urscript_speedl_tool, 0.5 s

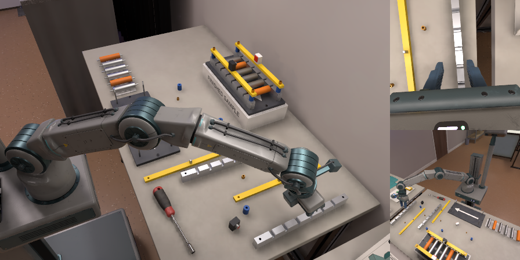R 298 742 439, 32 94 16, 44 0 -90, 42. Base. Camera 843, 0 72 69, 100 -1 0

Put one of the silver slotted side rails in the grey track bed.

speedl(in_tool([-0.004, 0.012, 0.046, 0.01, 0.01, 0.00]), a=5)
rq_move(157)
set_base([0.000, 0.000, 0.000])
